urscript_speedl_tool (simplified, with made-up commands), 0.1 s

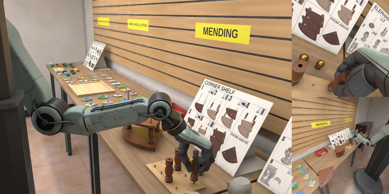R 162 503 849, 0 100 0, 99 0 12, 15, tips 20 42 147, 31 76 149, 8 75 149, -13 49 70. Base. Camera 576, 0 29 96, 100 0 0

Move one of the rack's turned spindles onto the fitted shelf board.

speedl(in_tool([0.000, -0.001, -0.146, 0.00, 0.00, 0.00]), a=5)
rq_move(255)
set_thumb([-0.004, -0.023, 0.015])
set_index([0.001, 0.010, 0.005])
set_middle([0.003, 0.011, 0.006])
set_ring([0.000, 0.006, -0.010])
set_base([0.000, 0.000, 0.00])
